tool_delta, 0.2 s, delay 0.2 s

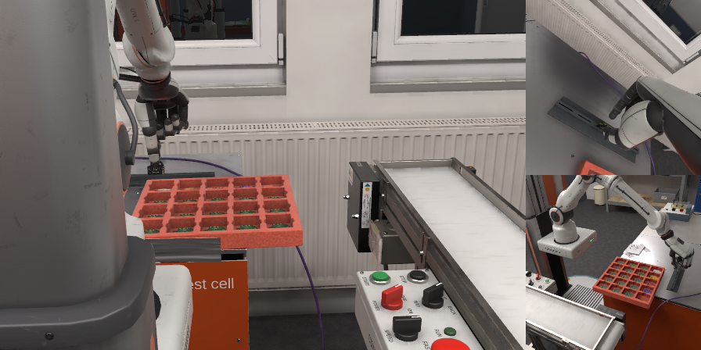R -250 384 1330, 0 100 0, -5 0 100, 8, tips 21 45 176, 22 88 178, 9 62 105, -14 57 94, -30 55 84. Base. Camera 1190, 0 31 95, 100 2 0

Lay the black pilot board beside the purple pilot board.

R500499514500500500492t500506500i501492500m500500500r500500500l500500500 B500500500
